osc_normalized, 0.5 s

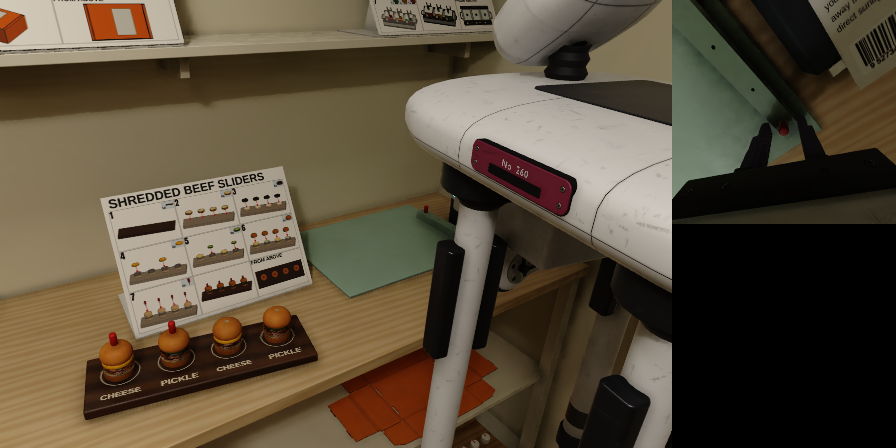R 700 -291 49, 1 0 -100, -26 -97 0, 36. Base. Camera -354 518 673, 84 -32 -43, -35 -94 2

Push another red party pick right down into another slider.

[0.000, 0.000, 0.000, 0.000, 0.000, 0.000, 0.79, 0.000, 0.000, 0.000]
